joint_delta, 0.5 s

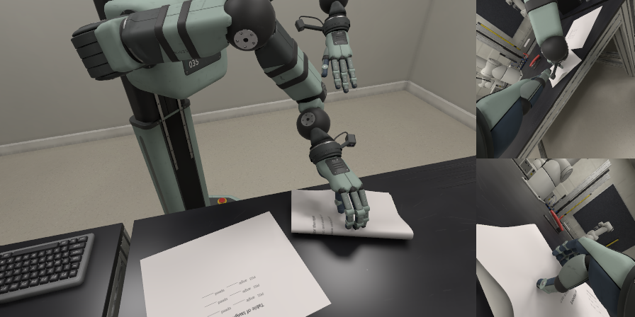R joints 104 -18 32 81 77 16 53, 570 -117 825, 29 -26 -92, 69 -61 39, 52, tips 12 8 104, 17 72 105, 3 73 105, -10 70 102. L joints 133 63 57 130 46 -9 -73, 411 170 968, 0 -1 -100, -58 81 -1, 23, tips 47 -87 62, 22 -121 81, 4 -125 91, -15 -122 82. Torso joints 690. Camera 627 -519 1258, -50 62 -60, 82 57 -9

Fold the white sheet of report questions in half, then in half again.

R521596550465409384394493t500503500i500497500m500497500r500495500 L500500500499500499500500t500500500i500500500m500499498r500500500
